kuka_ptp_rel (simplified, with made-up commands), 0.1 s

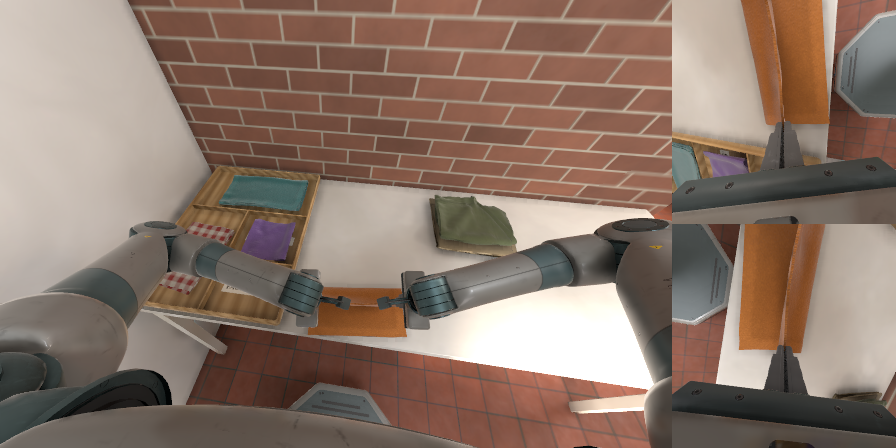R joints 72 35 -118 132 32 -79 16, 434 -138 884, 33 4 -94, 94 10 33, 2. L joints 53 32 -100 133 29 -98 18, 405 113 882, 33 4 -94, -94 -10 -33, 3. Torso joints 856. Base. Head 8 50. Camera 132 10 1577, 63 9 -77, 14 -99 0

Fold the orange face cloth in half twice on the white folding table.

R: PTP_REL {A1 -0.76, A2 -0.03, A3 -0.29, A4 -0.01, A5 -1.22, A6 -0.30, A7 0.36}
R: GRIP(0.6)
L: PTP_REL {A1 -0.51, A2 -0.13, A3 -0.62, A4 -0.12, A5 -1.14, A6 -0.10, A7 0.32}
L: GRIP(0.7)
